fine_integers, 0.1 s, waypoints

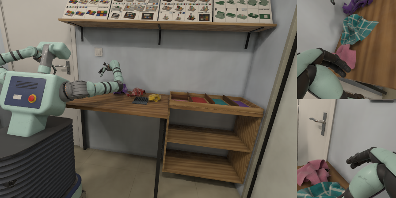R 687 -106 983, -16 62 -77, 80 54 27, 81, tips 13 -10 103, 18 89 104, 3 90 105. L 490 262 982, 0 0 -100, -77 63 0, 44, tips 13 -11 104, 17 -67 105, 4 -68 105. Base. Camera -648 -791 1158, 95 14 -27, 16 -99 6
68671,-10579,98338,-11130,-23561,-7229,8060,1271,-1036,10330,1780,8902,10426,344,8952,10525,48977,26179,98212,-13469,28382,15,4383,1257,-1105,10422,1750,-6745,10526,351,-6751,10531,0,0,0

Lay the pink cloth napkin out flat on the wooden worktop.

68628,-1211,95391,-10025,-26289,-4573,8060,1259,-1023,10334,1784,8896,10429,338,8944,10527,48890,26186,98323,-13515,28386,52,4388,1274,-1100,10418,1746,-6699,10527,354,-6761,10529,2,-37,1
